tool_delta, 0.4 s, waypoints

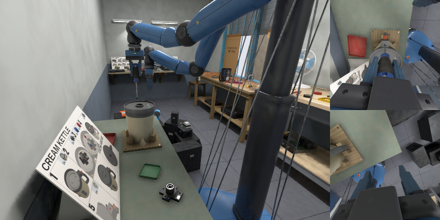R -100 263 1154, 0 100 0, 3 0 100, 65. L -157 145 959, 0 100 0, 100 0 8, 33. Base. Camera 507, 0 35 94, 100 -1 0

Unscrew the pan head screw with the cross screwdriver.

R501500501500500500500 L500500505499500451467 B499499500
